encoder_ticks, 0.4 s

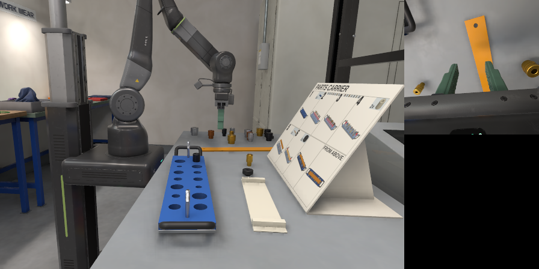R joints -18 19 112 -1 49 19, 396 38 103, 0 -1 -100, 0 100 -1, 45. Torso joints 416. Base. Camera 380 -954 264, -5 98 -20, 100 6 2
1843,2262,3322,2039,2610,2259,45,416,0,0,2048

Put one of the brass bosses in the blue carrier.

1716,2330,3225,2046,2637,2382,45,416,0,0,2048
